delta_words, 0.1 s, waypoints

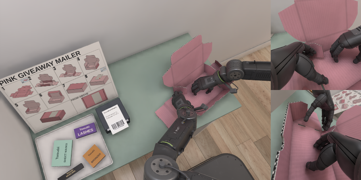R 317 943 413, -1 100 -5, -100 -1 -7, 46, tips 13 8 104, 18 66 105, 3 67 105, -11 69 102, -23 71 92. L 235 917 365, 48 82 32, 56 0 -83, 74, tips 13 4 104, 16 -82 105, 3 -83 105, -10 -84 102, -24 -83 88. Base. Camera 1738, 0 91 41, 100 0 0

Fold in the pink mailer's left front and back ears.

R right 2 down 10 tipaway 0 close 4t500504500i500499500m501499501r500502500l500501500 L right 10 up 30 away 10 tipright 1 close 1t500500500i502500500m500500500r500500500l500500500 B500500500
